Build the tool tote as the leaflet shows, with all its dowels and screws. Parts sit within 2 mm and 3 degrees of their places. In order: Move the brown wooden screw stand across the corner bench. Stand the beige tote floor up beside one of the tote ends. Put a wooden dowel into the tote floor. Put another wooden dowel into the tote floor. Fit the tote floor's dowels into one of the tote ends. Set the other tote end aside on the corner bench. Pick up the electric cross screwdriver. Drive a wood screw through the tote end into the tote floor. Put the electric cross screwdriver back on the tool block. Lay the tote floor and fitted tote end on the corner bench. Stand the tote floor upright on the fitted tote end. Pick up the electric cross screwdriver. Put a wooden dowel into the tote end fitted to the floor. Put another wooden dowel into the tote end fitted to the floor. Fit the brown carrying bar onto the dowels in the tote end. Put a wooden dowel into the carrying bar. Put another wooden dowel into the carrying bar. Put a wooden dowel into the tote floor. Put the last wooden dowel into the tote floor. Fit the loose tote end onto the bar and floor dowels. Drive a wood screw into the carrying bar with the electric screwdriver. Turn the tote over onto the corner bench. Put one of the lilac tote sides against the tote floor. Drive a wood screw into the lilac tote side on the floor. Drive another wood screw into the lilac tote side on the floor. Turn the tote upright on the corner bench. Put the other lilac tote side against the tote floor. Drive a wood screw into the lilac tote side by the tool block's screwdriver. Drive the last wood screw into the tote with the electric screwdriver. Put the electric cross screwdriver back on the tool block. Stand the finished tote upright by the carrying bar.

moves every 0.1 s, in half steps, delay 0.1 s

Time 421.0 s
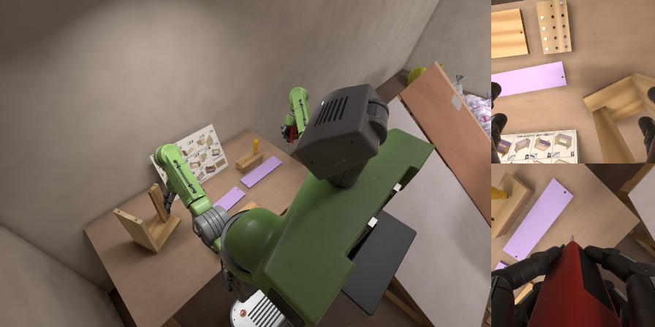C547 R563702494502600503600498494021t519482645i518519646m482516645r482484645e570656416 L439710391511599492423503436126t518585640i518416640m482416640r482584640e478659334

Ri510451465m507452460r508548461 L601564530494438503500m500498499
Ri510451465m507452460r508548461 L597566528493436505500
Ri510451465m507452460r508548461 L598570526493434505500
Ri510451465m507452460r508548461 L596570525495434505500
Ri510451465m507452460r508548461 L596572523497436508500
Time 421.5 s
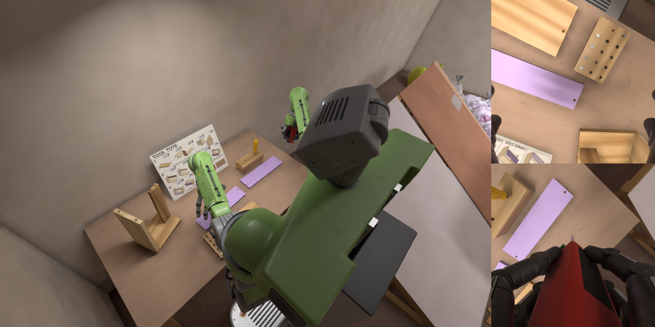C547 R563702494502600503600498494021t519482645i518519646m482516645r482484645e570656416 L465727399511599492471495404126t518587639i518413639m482413639r482587639e489665333

Ri510451465m507452460r508548461 L592570519499436508500
Ri510451465m507452460r508548461 L591568517501438508500
Ri510451465m507452460r508548461 L589566514501440508500
Ri510451465m507452460r508548461 L585566514503440508500
Ri510451465m507452460r508548461 L581566514503440508500
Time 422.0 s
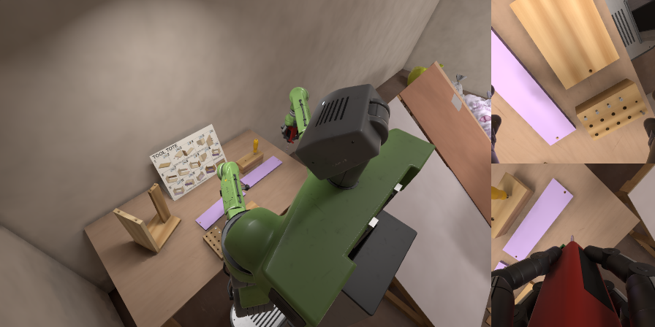C547 R563702494502600504600498494021t519482645i518519646m482516645r482484645e569656416 L489746405506600494527493404126t518587639i518413639m482413639r482587639e498670333

Ri510451465m507452460r508548461 L577564513505442507500
Ri510451465m507452460r508548461 L573560513505446507500
Ri510451465m507452460r508548461 L559548509505458507500
Ri510451465m507452460r508548461 L540532505504472504500
Ri510451465m507452460r508548461 L522516501504484500500
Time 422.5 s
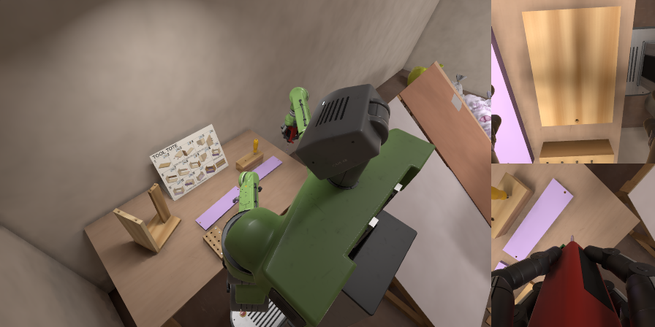C547 R563702494502600504600498494021t519482645i518519646m482516645r482484645e569656416 L507761409500600499567499426126t518587639i518413639m482413639r482587639e505675335

Ri510451465m507452460r508548461 L508506499
Ri510451465m507452460r508548461
Ri510451465m507452460r508548461 L498498496500500500500
Ri510451465m507452460r508548461
Ri510451465m507452460r508548461
Ri510451465m507452460r508548461 L500508498
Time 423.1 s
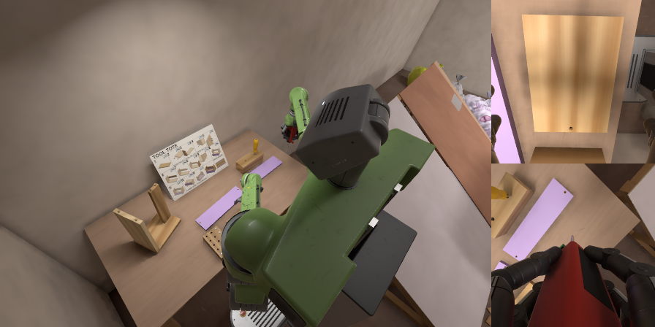C547 R563702494502600503600498494021t519482645i518519646m482516645r482484645e569656416 L509762409500600499571499429126t518587639i518413639m482413639r482587639e506676336

Ri510451465m507452460r508548461 L498520498
Ri510451465m507452460r508548461 L498540498
Ri510451465m507452460r508548461 L498558500502498500500
Ri510451465m507452460r508548461 L498566498
Ri510451465m507452460r508548461 L498562498
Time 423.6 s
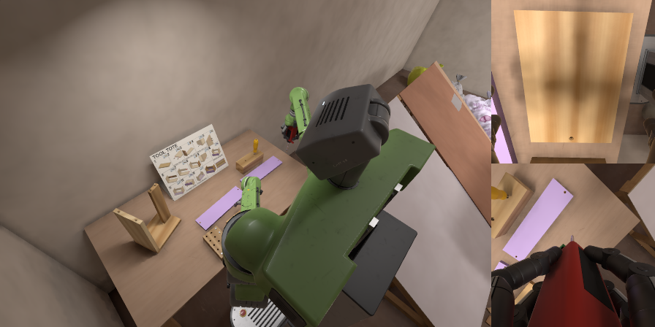C547 R563702494502600504600498494021t519482645i518519646m482516645r482484645e569656416 L509769409500600499571499429126t518587639i518413639m482413639r482587639e506679338

Ri510451465m507452460r508548461 L498550498
Ri510451465m507452460r508548461 L500534498
Ri510451465m507452460r508548461 L500516498
Ri510451465m507452460r508548461
Ri510451465m507452460r508548461
